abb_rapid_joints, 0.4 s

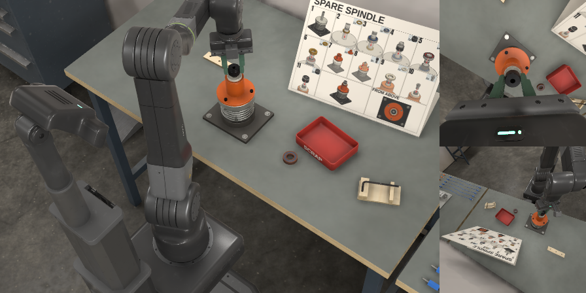R joints -26 17 87 0 76 165, 464 127 207, 0 0 -100, 66 -75 0, 33. Torso joints 421. Base. Camera -405 -671 1349, 43 45 -78, 64 -77 -9
MoveAbsJ [-26.5,17.2,86.9,-0.2,75.7,164.9], vmax, fine, tool0;
g_MoveTo 33.0;
Set_torso [421.0];
Set_base [0.0,0.0,0.0];

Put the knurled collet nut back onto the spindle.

MoveAbsJ [-26.5,17.4,86.8,-0.2,75.8,165.1], vmax, fine, tool0;
g_MoveTo 48.0;
Set_base [-0.1,0.0,0.0];
